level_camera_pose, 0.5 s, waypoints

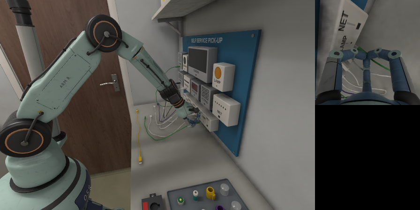R 158 434 665, 51 86 8, -85 51 -13, 4, tips 0 -12 130, 8 2 134, -9 2 134. Base. Camera 539, -4 42 91, 100 9 0
R539608416551586508415551487004t500500500i500500500m500500500 B500500500

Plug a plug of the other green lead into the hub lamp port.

R543608417550586507415550487000t500501500i491498494m510497494
